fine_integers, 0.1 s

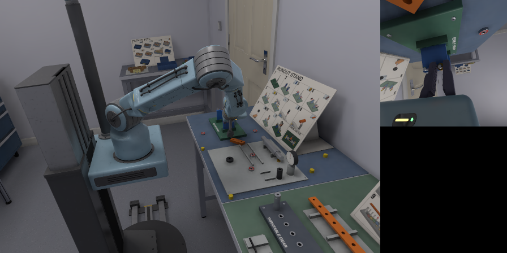R 492 115 74, 1 68 -74, -100 2 0, 13. Base. Camera 165 -891 611, 13 88 -46, 98 -19 -8
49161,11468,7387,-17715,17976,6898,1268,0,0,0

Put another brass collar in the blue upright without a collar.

49212,12038,7388,-17712,17975,6890,590,0,0,3
